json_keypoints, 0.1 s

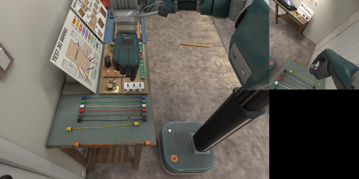R 449 28 1144, 0 0 -100, 0 100 0, 3, tips 15 34 124, 16 59 126, 7 45 63, -10 42 56, -22 42 51. Base. Camera 455 369 1550, -3 -57 -82, -100 3 1
{"arm": {"points": [448.5, 28.6, 1264.0, 448.8, 16.8, 1144.0, 448.9, 39.7, 1144.0], "thumb": [15.5, 34.1, 124.1], "index": [15.7, 58.8, 125.6], "middle": [6.7, 45.3, 62.8], "ring": [-10.5, 42.4, 56.1], "little": [-21.8, 42.0, 51.2]}, "base": [0.0, 0.0, 0.000]}

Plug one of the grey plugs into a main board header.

{"arm": {"points": [448.5, 28.5, 1264.0, 448.8, 17.9, 1144.1, 448.9, 38.4, 1144.0], "thumb": [18.4, 59.5, 114.2], "index": [20.5, 33.6, 114.6], "middle": [6.7, 44.8, 63.1], "ring": [-10.7, 42.6, 55.7], "little": [-21.2, 41.2, 51.6]}, "base": [0.0, 0.1, 0.000]}
